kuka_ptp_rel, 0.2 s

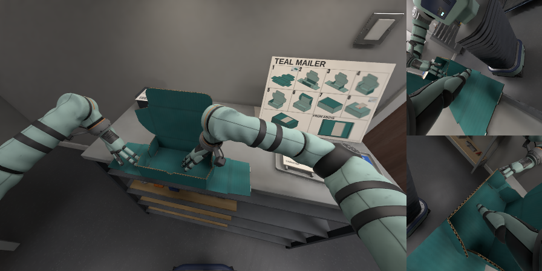R joints 82 36 -55 106 109 -107 42, 453 -9 864, -9 -34 -94, 27 90 -35, 25, tips 47 87 62, 23 121 81, 4 128 86. L joints 57 65 -29 88 143 -119 -51, 518 300 852, 18 6 -98, 49 86 14, 23, tips 46 -88 62, 22 -121 81, 3 -125 89. Torso joints 156. Base. Head 0 31. Camera 208 1 1269, 70 0 -71, 0 -100 0

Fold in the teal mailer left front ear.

R: GRIP(10.1)
R: SET_middle({middle_x -0.9, middle_y 1.1, middle_z -0.7})
L: PTP_REL {A1 2.10, A2 -1.84, A3 -1.55, A4 -1.44, A5 0.45, A6 -1.48, A7 -0.46}
L: GRIP(23.4)
